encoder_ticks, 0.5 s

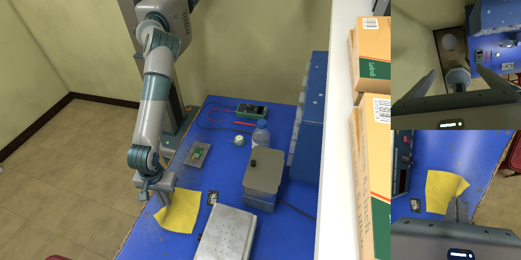R joints 115 43 127 62 42 57 -4, 403 -847 48, 0 0 -100, -98 -17 0, 5. L joints 136 -13 -137 29 -22 108 -147, 647 -39 521, 0 0 -100, 0 -100 0, 128. Torso joints 614. Camera 757 -1125 785, -37 60 -70, 91 38 -16
3351,2541,3493,2756,2526,2694,2000,5,3593,1902,491,2377,1794,3278,376,128,614

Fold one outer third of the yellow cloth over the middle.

3297,2539,3530,2710,2538,2701,2032,7,3593,1903,492,2380,1794,3277,377,128,614
